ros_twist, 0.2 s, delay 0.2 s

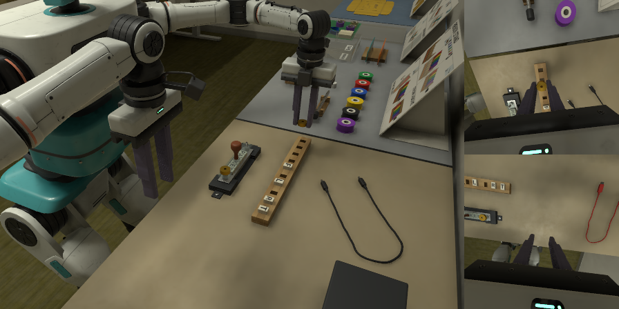R 355 -189 188, 0 1 -100, -7 -100 -1, 39. L 527 274 101, 1 0 -100, 100 -7 1, 26. Base. Camera 664 -628 613, -29 77 -57, 93 36 0

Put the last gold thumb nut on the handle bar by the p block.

right_twist: {linear: {x: 0.000, y: 0.000, z: 0.000}, angular: {x: 0.00, y: 0.00, z: 0.00}}
right_gripper: {position: 0.039}
left_twist: {linear: {x: -0.121, y: -0.067, z: -0.005}, angular: {x: 0.00, y: 0.00, z: 0.19}}
left_gripper: {position: 0.021}
cmd_vel: {linear: {x: 0.000, y: 0.000}, angular: {z: 0.00}}
